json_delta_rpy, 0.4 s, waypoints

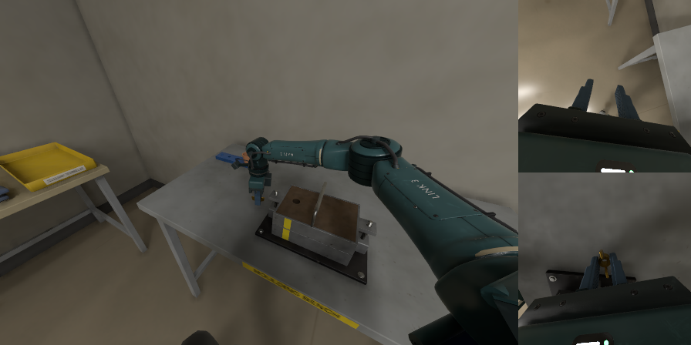R 583 -161 36, 0 0 -100, 91 -42 0, 20. L 402 423 244, 42 12 -90, 29 -96 1, 41. Base. Camera 115 -25 477, 80 -24 -55, -28 -96 0

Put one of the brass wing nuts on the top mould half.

{"right": {"position": {"x": -32.3, "y": -26.3, "z": 81.7}, "rotation": {"roll": 0.2, "pitch": 0.2, "yaw": 2.4}, "grip": 0.09}, "left": {"position": {"x": -0.2, "y": 0.0, "z": 0.1}}, "base": {"forward": -0.1, "left": 0.0, "turn_left": 0.0}}
